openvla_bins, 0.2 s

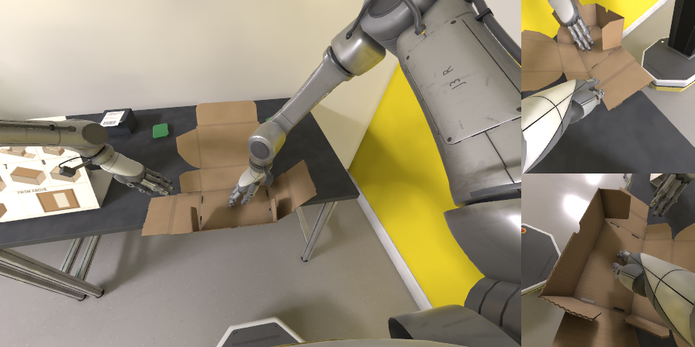R 6 88 670, 44 63 64, -89 22 40, 40, tips 30 104 101, 29 155 104, 5 166 110, -19 157 105. L -419 63 679, -28 67 69, -95 -10 -29, 40, tips 30 -105 101, 29 -155 104, 4 -165 110, -19 -157 105. Base. Camera 1450, 0 -67 -74

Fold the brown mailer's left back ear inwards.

128 128 128 128 128 128 61 128 128 128 128 128 128 128 128 128 128 128 128 133 108 153 128 128 128 97 128 128 128 128 128 128 128 128 128 128 128 128 128 128 128
